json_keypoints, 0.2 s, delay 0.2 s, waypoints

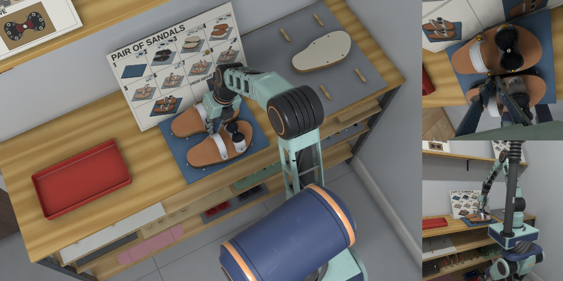R 466 58 73, 0 24 -97, 0 -97 -24, 17. Base. Camera -124 277 1428, 38 -13 -92, -44 -90 -5
{"arm": {"points": [466.7, 29.3, 190.0, 466.4, 75.8, 77.8, 466.5, 39.9, 69.0]}, "base": [0.0, 0.0, 0.000]}

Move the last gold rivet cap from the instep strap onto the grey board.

{"arm": {"points": [466.4, 40.0, 188.1, 466.1, 79.0, 73.1, 466.2, 41.8, 66.6]}, "base": [0.4, -0.1, 0.000]}
